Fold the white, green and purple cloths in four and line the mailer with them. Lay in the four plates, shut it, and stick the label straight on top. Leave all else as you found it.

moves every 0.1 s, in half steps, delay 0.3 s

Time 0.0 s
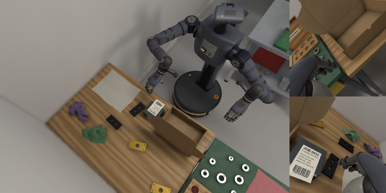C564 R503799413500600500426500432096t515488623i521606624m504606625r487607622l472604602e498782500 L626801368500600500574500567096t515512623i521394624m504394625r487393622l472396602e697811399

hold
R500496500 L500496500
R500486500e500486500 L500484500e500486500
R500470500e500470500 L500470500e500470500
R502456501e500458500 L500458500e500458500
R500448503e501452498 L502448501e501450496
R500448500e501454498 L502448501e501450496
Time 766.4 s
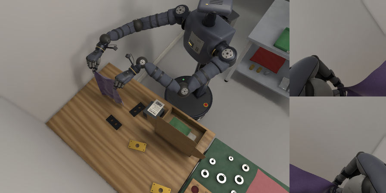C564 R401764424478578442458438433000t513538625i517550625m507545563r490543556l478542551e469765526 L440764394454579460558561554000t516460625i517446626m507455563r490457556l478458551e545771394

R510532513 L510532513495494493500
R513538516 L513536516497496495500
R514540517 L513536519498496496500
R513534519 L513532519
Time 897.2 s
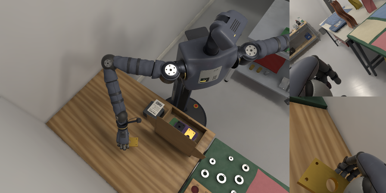C564 R456813321500600500500500400052t515513624i521580625m504580625r487580621l472576609e439716407 L701771342504598481438517576013t515473624i515433626m506457574r490460566l478461559e709722448

R513500488500496500500 L498500496 B500500491
R513498485 L497500495500502500500 B499500489
R513498485500496500500 L498500496 B499500488
R516498484500496500500 L497500497 B499500487
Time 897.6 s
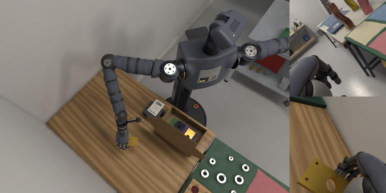C564 R455813322500600500500500400052t515513624i521580625m504580625r487580621l472576609e438717408 L698771338504598481440517578013t515473624i515433626m506457574r490460566l478461559e709723443

R518498481500496500500 L497500497 B499500487
R519498477500496500500 L497500497500502500500 B499500486
R521498476500494500500 L498500496 B499500485
R521498476500494500500 L498500496 B499500484
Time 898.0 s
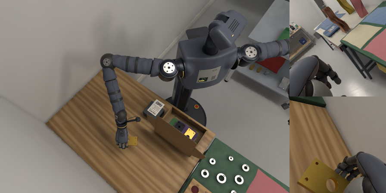C564 R454813323500600500499500400052t515513624i521580625m504580625r487580621l472576609e437718410 L694771333503598481443517581013t515473624i515433626m506457574r490460566l478461559e710723437

R523500475500494500500 L497500497 B498500483
R525498474500494500500 L498500499 B498500483
R526498472499494502500 L498500499 B499500482
R527498471499492502500 L498500499 B499500481
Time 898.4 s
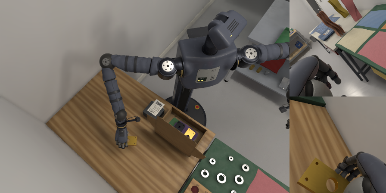C564 R454813323500600500498500400052t515513624i521580625m504580625r487580621l472576609e435719411 L689771327502598481448517584013t515473624i515433626m506457574r490460566l478461559e710723430

R527498468500492500500 L497500495500502500500 B498500480
R528498466500492500500 B498500480
R530498468498492499500 L498498499 B499500479
R531498466498492499500 L498500499 B499500478
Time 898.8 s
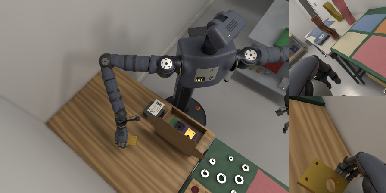C564 R453813324500600500498500400052t515513624i521580625m504580625r487580621l472576609e434721413 L682771320500598481453517587013t515473624i515433626m506457574r490460566l478461559e710723422

R531498463500492500500 L497500497 B498500477
R532498462500492500500 B498500477
R535498462500492500500 L497500500 B498500477
R536498460500492500500 B498500477
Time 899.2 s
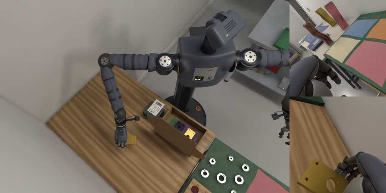C564 R453813325500600500497500400052t515513624i521580625m504580625r487580621l472576609e432723415 L674771313499598481459517590013t515473624i515433626m506457574r490460566l478461559e709724413

R536498460500490500500 L498500499500502500500 B498500476
R535498459500490500500 B498500476
R535498459500490500500 L498500499 B498500475
R536498457500490500500 B498500475
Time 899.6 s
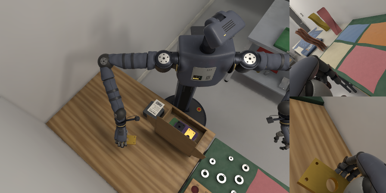C564 R453813325500600500497500400052t515513624i521580625m504580625r487580621l472576609e431726416 L666771307498598481466517592013t515473624i515433626m506457574r490460566l478461559e708724404

R538498458498490499500 B498500475
R539498457498490499500 L500500500 B498500475
R539498457499490502500e503502450 B498500475
R539498457499490502500e505502447 B498500475
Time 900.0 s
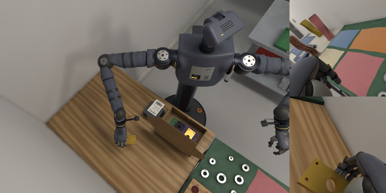C564 R452813325500600500497500400052t515513624i521580625m504580625r487580621l472576609e430729418 L656771301496598481474517595013t515473624i515433626m506457574r490460566l478461559e706724394

R537496456500490500500e506508453 B498500475
R538500458500490500500e507512451 L500500500 B498500474
R538498458500490500500 B498500474
R537498456500490500500 B498500475
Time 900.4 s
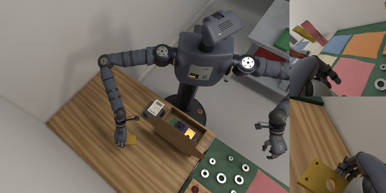C564 R452813325500600500497500400052t515513624i521580625m504580625r487580621l472576609e430730418 L646771296495598481481517597013t515473624i515433626m506457574r490460566l478461559e703724385

R540498455498490499500 B498500475
R540498455498490499500 B498500475
R538498458500490500500 B498500475
R536498457500490500500 L502500501 B498500476
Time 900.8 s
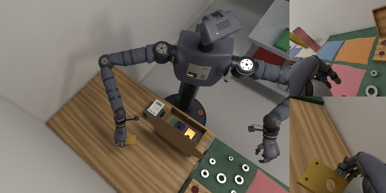C564 R452813325500600500497500400052t515513624i521580625m504580625r487580621l472576609e430732420 L635771291493598482488517598013t515473624i515433626m506457574r490460566l478461559e699724375

R536498457499490502500 L503500503 B499500476
R539496457499490502500 B499500477
R538498458500492500500 B498500477
R538498458500492500500e512496452 L503500500 B498500477
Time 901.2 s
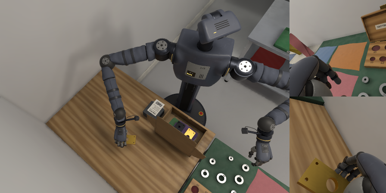C564 R452813325500600499497499400052t515513624i521580625m504580625r487580621l472576609e431734420 L625771287492598482495517598013t515473624i515433626m506457574r490460566l478461559e695724367

R535498462500490500500e512498455 B498500478
R535496462498490499500e512502458 L503498503 B498500479
R534498463500492500500 B498500479
R532498465500492500500 L502500501 B499500479
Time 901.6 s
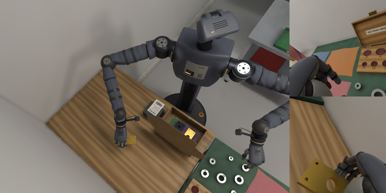C564 R453813324500600500497500400052t515513624i521580625m504580625r487580621l472576609e433734420 L616771285491598483502517598013t515473624i515433626m506457574r490460566l478461559e690724360

R532498465500492500500 L503500500500498500500 B499500480
R530498465500492500500 L504500501 B498500481
R531498466500492500500 B498500482
R530498468497492500500 L505498504 B499500482
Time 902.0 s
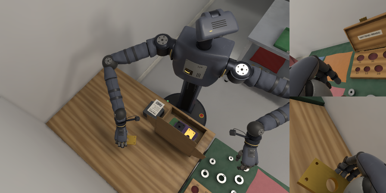C564 R453813324500600500497500400052t515513624i521580625m504580625r487580621l472576609e435735421 L607771283490598483508517598013t515473624i515433626m506457574r490460566l478461559e686724353

R530498468497492500500 L506500502 B499500483
R526498469500492500500 L504500501 B499500484
R526498472500494500500 L504500501500498500500 B499500485
R526498472500494500500 L504500501 B499500486
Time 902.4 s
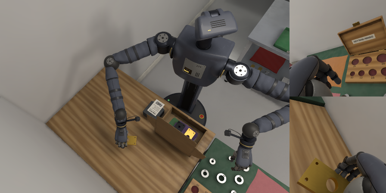C564 R453813324500600499498499400052t515513624i521580625m504580625r487580621l472576609e437736421 L600771282489598484513517598013t515473624i515433626m506457574r490460566l478461559e682723349

R525498474500494500500e512494471 L506500502 B499500487
R522498477500494500500 L506498502 B499500488
R521496478500494500500 L504498501 B499500489
R520498480500496500500 L504500501 B499500489
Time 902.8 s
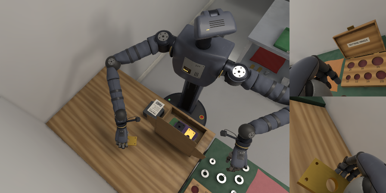C564 R454813323500600500499500400052t515513624i521580625m504580625r487580621l472576609e439737421 L595771281488598484516517597013t515473624i515433626m506457574r490460566l478461559e679723345

R517498480500496500500 L504500501500498500500 B499500490
R517498483500496500500 L504500501 B499500492
R516498484500496500500 L504498501 B499500493
R514498486 L507500501 B500500494
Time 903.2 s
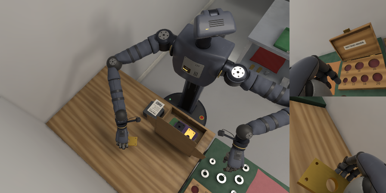C564 R455813322500600500499500400052t515513624i521580625m504580625r487580621l472576609e441737421 L591771281488598485519517597013t515473624i515433626m506457574r490460566l478461559e677723343

R510498488500498500500 L506500502 B500500494
R509498489498496499500 L504500501500498500500 B500500496
R509498492 L504500501 B500500497
R508498494500498500500 L507498501 B500500498
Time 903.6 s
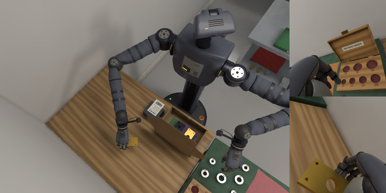C564 R455813321500600500499500400052t515513624i521580625m504580625r487580621l472576609e442738420 L589771281488598485520517596013t515473624i515433626m506457574r490460566l478461559e676722342

R505498497 L507500501
R500498500 L506500502500498500500 B499500500
R494498500 L506500502 B498500502
R493498496 L507498504 B496500504
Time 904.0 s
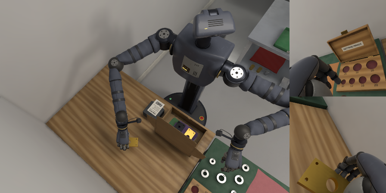C564 R456813321500600500501500400052t515513624i521580625m504580625r487580621l472576609e443738419 L589771281488598485520517596013t515473624i515433626m506457574r490460566l478461559e676722342

R491498495500502500500 L510498503500498500500 B495500506
R490498494 L512498502 B493500508
R484498494499502502500 L512500502 B491500509
R481498495 L509500502500498500500 B490500511
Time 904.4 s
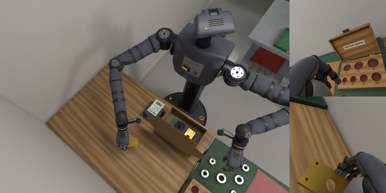C564 R456813320500600500501500400052t515513624i521580625m504580625r487580621l472576609e444738419 L593771283488598485518517597013t515473624i515433626m506457574r490460566l478461559e678722345

R474496497500504500500 L507500504 B489500512
R470498495 L506498502 B488500513
R466498497500504500500 L506500502 B486500513
R464498499500506500500 L506498502 B485500515
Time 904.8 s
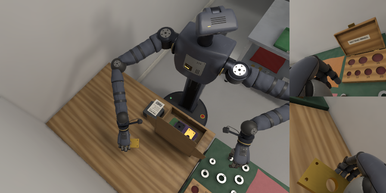C564 R458813319500600500502500400052t515513624i521580625m504580625r487580621l472576609e448739418 L602771287489598484514517598013t515473624i515433626m506457574r490460566l478461559e684721353

R462496499499506502500e500496497 L507498504500498500500 B485500516
R460496498499506502500 L507498504 B484500516
R457498495500506500500 B484500516
R456500499500506500500 L502500501 B483500517
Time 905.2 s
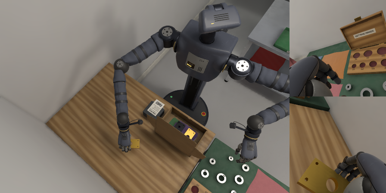C564 R459813318500600500503500400052t515513624i521580625m504580625r487580621l472576609e452739418 L613771294490598484509517598013t515473624i515433626m506457574r490460566l478461559e692720365

R454498498500506500500 L502500501 B483500518
R455498501500508500500 B484500517
R457498501500508500500 B484500517
R455500501500506500500 L498500499 B484500516
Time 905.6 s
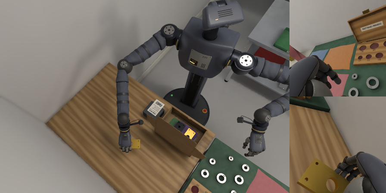C564 R460813318500600500503500400052t515513624i521580625m504580625r487580621l472576609e458740418 L625771302491598483504517598013t515473624i515433626m506457574r490460566l478461559e699720377

R455500501500506500500 B485500515
R456496502499506502500 L497498500 B486500514
R461498503499506502500 L496500499 B487500514
R462498505500506500500 L496500499 B488500513
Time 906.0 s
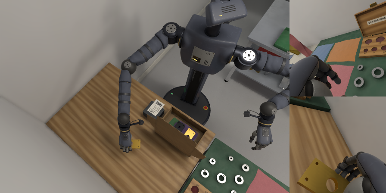C564 R460813318500600500503500400052t515513624i521580625m504580625r487580621l472576609e463742418 L635771310491598483499517599013t515473624i515433626m506457574r490460566l478461559e706720389

R465498504500506500500 L496500499 B489500511
R469500505500506500500 L494500498500502500500 B491500509
R471500507 L491500498 B493500508
R475498505500504500500e496494502 L491500498 B494500506
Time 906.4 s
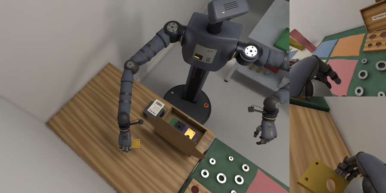C564 R459813318500600499502499400052t515513624i521580625m504580625r487580621l472576609e467743418 L642771317492598483495517598013t515473624i515433626m506457574r490460566l478461559e710720397

R479498506e495492503 L493500496500502500500 B495500504
R485496508500502500500 L493500496 B497500502
R489500509500502500500 L491500498
R492500506 L491500498500502500500
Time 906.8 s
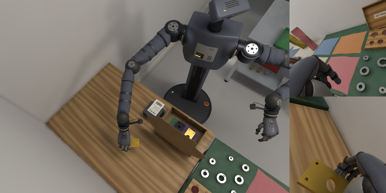C564 R458813320500600499501499400052t515513624i521580625m504580625r487580621l472576609e468742419 L644771320492598482495517598013t515473624i515433626m506457574r490460566l478461559e712721401

R492500504 L493500496
hold
R500498503
hold
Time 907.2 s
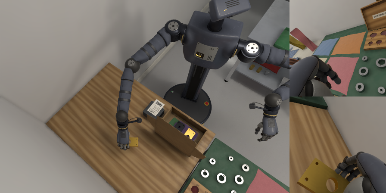C564 R456813321500600499501499400052t515513624i521580625m504580625r487580621l472576609e467742421 L643771320492598483496517598013t515473624i515433626m506457574r490460566l478461559e712721400

hold
hold
R494498508
R487498518
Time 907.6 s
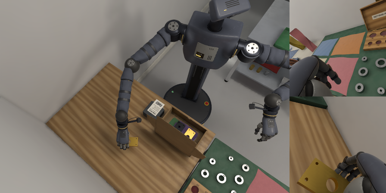C564 R456813322500600499501499400052t515513624i521580625m504580625r487580621l472576609e467742421 L643771320492598482496517598013t515473624i515433626m506457574r490460566l478461559e712722399

R475498536500498500500
R465496551501496498500
R464496558501496498500
R470496561500496500500
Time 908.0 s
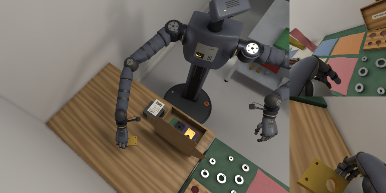C564 R453813325499600500501500400052t515513624i521580625m504580625r487580621l472576609e464742425 L643771319492598483496517598013t515473624i515433626m506457574r490460566l478461559e712721399

R475498560500494500500
R479498559501494498500
R486498557501494498500
R491496558501492498500e477488552
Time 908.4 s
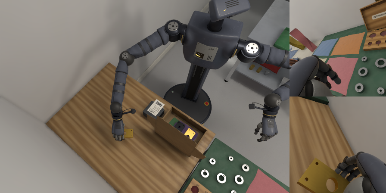C564 R446812338499600500505500400052t515513624i521580625m504580625r487580621l472576609e457741437 L642771319492598482496517598013t515473624i515433626m506457574r490460566l478461559e712721399

R497496560500492500500e479488553
R501492561500490500500e481486557
R507492566501490498500
R512490570501488498500
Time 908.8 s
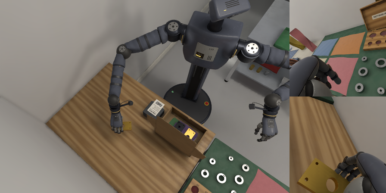C564 R444812351500600500510500401052t515513624i521580625m504580625r487580621l472576609e452739449 L643771319492598483496517598013t515473624i515433626m506457574r490460566l478461559e712722399

R514492570500488500500
R517494567500488500500
R522496563501486498500
R526494559501484498500
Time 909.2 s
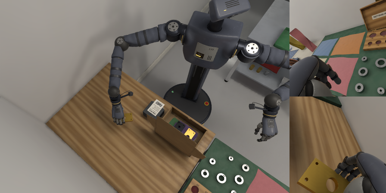C564 R446811365500600500518500402052t515513624i521580625m504580625r487580621l472576609e449737463 L643771319492598483496517598013t515473624i515433626m506457574r490460566l478461559e712722399

R530496554500484500500
R534496550500484500500
R545494543501482498500
R557494538501478498500
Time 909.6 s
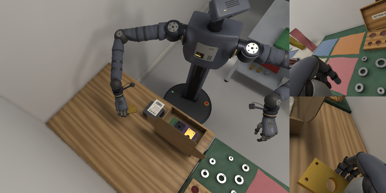C564 R452810378499600500529500404052t515513624i521580625m504580625r487580621l472576609e448734475 L643771319492598482496517598013t515473624i515433626m506457574r490460566l478461559e712722399

R564494533501476498500
R569492527501474498500
R574492521500474500500
R576492515500474500500e499498492
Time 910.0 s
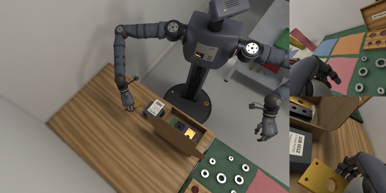C564 R463809387500600500544500410052t515513624i521580625m504580625r487580621l472576609e449733481 L643771320492598482496517598013t515473624i515433626m506457574r490460566l478461559e712722399

R574494508501476498500e498498480
R569496498500478497500
R562498489498482499500
R552496481500486500500
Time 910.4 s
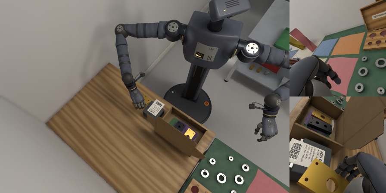C564 R479808390500600500560501420052t515513624i521580625m504580625r487580621l472576609e448732480 L643771320492598482496517598013t515473624i515433626m506457574r490460566l478461559e712722399

R530496486
Rt502533492m500489498
hold
hold
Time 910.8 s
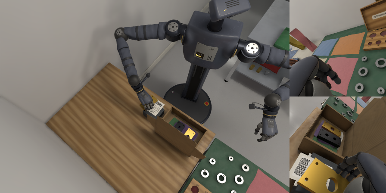C564 R490807387500600500568500427052t515513624i521580625m504580625r487580621l472576609e448734474 L643771319492598482496517598013t515473624i515433626m506457574r490460566l478461559e712722399

hold
R520498486500496500500
R540498471500494500500
R549498463500492500500
